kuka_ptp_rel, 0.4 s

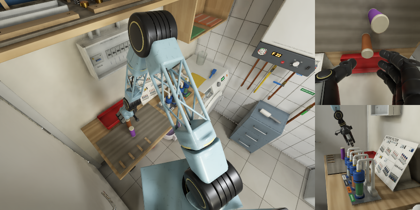R joints -18 45 9 120 -4 -6 -93, 628 311 174, 28 26 -92, -52 85 8, 56, tips 0 -41 175, 30 38 178, 0 38 178, -30 38 178. Torso joints 780. Camera 13 189 1045, 61 -12 -78, -19 -98 0

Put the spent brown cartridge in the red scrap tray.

PTP_REL {A1 -0.36, A2 3.39, A3 -0.57, A4 -0.88, A5 -0.19, A6 -2.55, A7 -0.20}
GRIP(56.2)
